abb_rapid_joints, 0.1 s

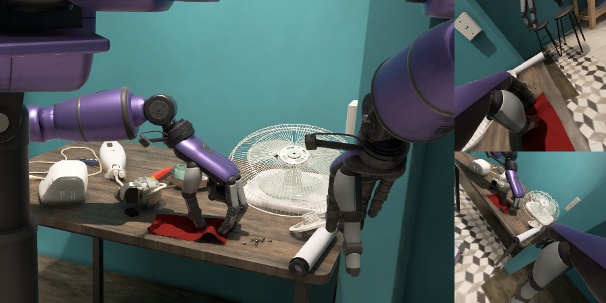R joints 94 37 -121 108 -108 25 -164, 657 -107 912, 0 0 -100, 42 91 0, 168, tips 26 -19 216, 37 182 218, 7 183 219, -22 184 213, -49 181 180. L joints -6 35 -10 118 41 -63 -12, 564 357 775, 1 -1 -100, -82 57 -1, 32, tips 27 -57 215, 41 -116 218, 11 -115 217, -17 -71 111, -37 -69 99. Torso joints 597. Camera -41 -1032 1406, 40 87 -27, 91 -41 5
T_ROB_R: MoveAbsJ [94.5,36.6,-121.4,108.1,-108.4,24.9,-164.0], vmax, fine, tool0;
T_ROB_R: g_MoveTo 168.0;
T_ROB_R: Set_thumb [26.3,-18.6,216.2];
T_ROB_R: Set_index [36.8,182.4,218.3];
T_ROB_R: Set_middle [7.0,183.2,219.3];
T_ROB_R: Set_ring [-21.9,183.9,212.8];
T_ROB_R: Set_little [-49.1,180.8,180.0];
T_ROB_L: MoveAbsJ [-6.0,34.9,-10.2,117.9,40.8,-63.4,-12.2], vmax, fine, tool0;
T_ROB_L: g_MoveTo 32.2;
T_ROB_L: Set_thumb [26.9,-57.1,214.9];
T_ROB_L: Set_index [40.9,-116.4,218.2];
T_ROB_L: Set_middle [10.8,-114.5,217.2];
T_ROB_L: Set_ring [-17.2,-70.5,110.7];
T_ROB_L: Set_little [-37.0,-69.5,99.4];
Set_torso [596.8];

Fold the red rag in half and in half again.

T_ROB_R: MoveAbsJ [94.5,36.5,-121.4,108.0,-108.3,24.9,-164.1], vmax, fine, tool0;
T_ROB_R: Set_thumb [26.1,-18.5,216.2];
T_ROB_R: Set_index [36.9,182.3,218.3];
T_ROB_R: Set_middle [6.9,183.1,219.3];
T_ROB_R: Set_ring [-22.0,183.8,212.8];
T_ROB_R: Set_little [-49.1,180.7,180.1];
T_ROB_L: MoveAbsJ [-6.5,34.8,-10.3,117.5,40.5,-62.8,-12.6], vmax, fine, tool0;
T_ROB_L: g_MoveTo 12.7;
T_ROB_L: Set_thumb [28.3,-70.5,211.6];
T_ROB_L: Set_index [39.9,-107.2,216.6];
T_ROB_L: Set_middle [10.8,-107.3,215.5];
T_ROB_L: Set_ring [-17.2,-71.5,105.6];
T_ROB_L: Set_little [-36.0,-70.5,95.3];
